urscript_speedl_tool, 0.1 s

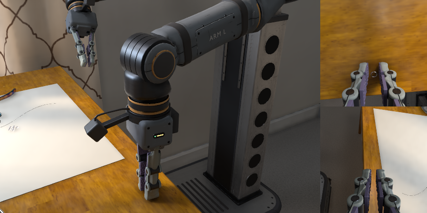R -196 299 869, 21 64 -74, -88 -20 -42, 7. L -22 390 467, -2 100 -2, -42 1 91, 16. Camera 408, 0 45 89, 100 0 0

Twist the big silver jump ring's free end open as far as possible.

speedl(in_tool([0.000, 0.000, 0.000, 0.00, 0.00, 0.00]), a=5) # right
rq_move(235) # right
speedl(in_tool([-0.003, 0.002, 0.005, 0.00, 0.00, 0.00]), a=5) # left
rq_move(218) # left
